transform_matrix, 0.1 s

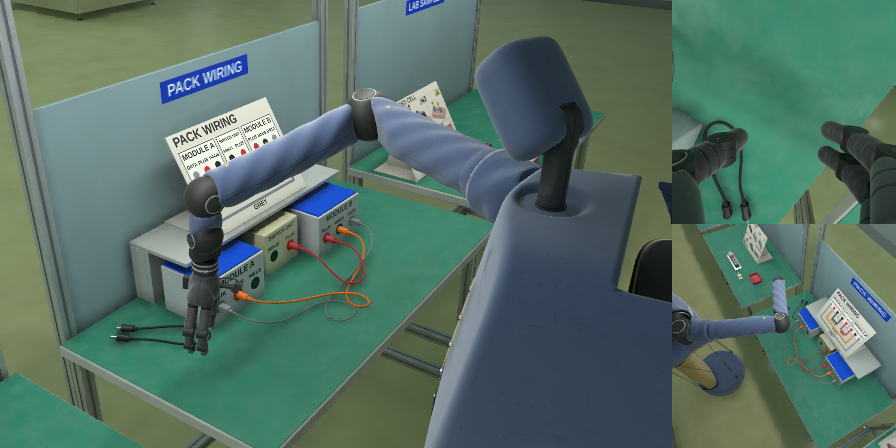R 809 -180 106, 9 3 -100, -32 95 0, 79, tips 0 -52 176, 15 50 178, -15 51 178. Base. Camera -50 917 1124, 38 -80 -47, -90 -43 1
matrix: -0.943 -0.319 0.091 0.809 -0.318 0.948 0.029 -0.180 -0.095 -0.002 -0.995 0.106; gripper: 0.079; thumb: 0.000 -0.052 0.176; index: 0.015 0.050 0.178; middle: -0.015 0.051 0.178
base: 0.000 0.000 0.000

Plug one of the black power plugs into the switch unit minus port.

matrix: -0.931 -0.353 0.092 0.829 -0.351 0.936 0.038 -0.197 -0.099 0.003 -0.995 0.087; gripper: 0.080; middle: -0.015 0.050 0.178
